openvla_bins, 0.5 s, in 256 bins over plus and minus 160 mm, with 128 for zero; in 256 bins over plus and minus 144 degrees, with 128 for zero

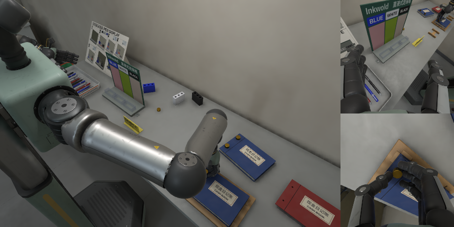R 152 242 940, 3 71 70, 100 -1 -3, 19, tips 0 -18 144, 23 10 145, 0 19 147, -23 10 145. L -546 -266 1196, 87 41 27, -4 61 -79, 126, tips 0 76 145, 23 -74 147, 0 -74 147, -23 -74 147. Base. Camera 900, -4 -71 -71

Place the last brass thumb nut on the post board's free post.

99 70 144 133 121 96 68 128 121 129 128 139 130 128 133 128 128 138 130 128 128 128 128 128 128 255 128 128 128 128 128 128 128 128 128 128 128 128 128 128 128
